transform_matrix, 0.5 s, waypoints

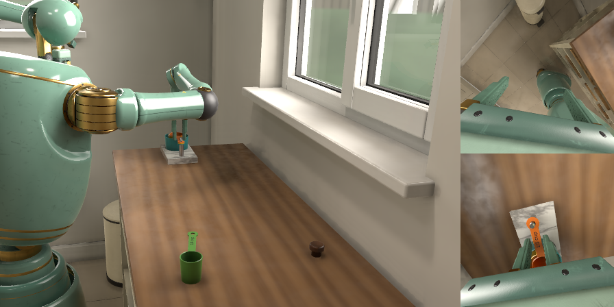R 579 -78 83, -1 0 -100, -80 60 0, 23. L 366 303 246, 0 0 -100, 0 -100 0, 110. Base. Camera -610 -1194 541, 76 57 -30, 61 -79 3
right matrix: -0.597 -0.803 -0.008 0.579 -0.803 0.597 -0.003 -0.078 0.007 0.005 -1.000 0.083; gripper: 0.023
left matrix: 1.000 0.001 0.000 0.366 0.001 -1.000 0.000 0.303 0.000 0.000 -1.000 0.246; gripper: 0.110
base: 0.000 0.000 0.000

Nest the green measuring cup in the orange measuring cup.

right matrix: -0.596 -0.803 -0.004 0.579 -0.803 0.596 -0.004 -0.078 0.006 0.000 -1.000 0.089; gripper: 0.034
left matrix: 1.000 0.001 0.001 0.366 0.001 -1.000 0.000 0.303 0.001 0.000 -1.000 0.246
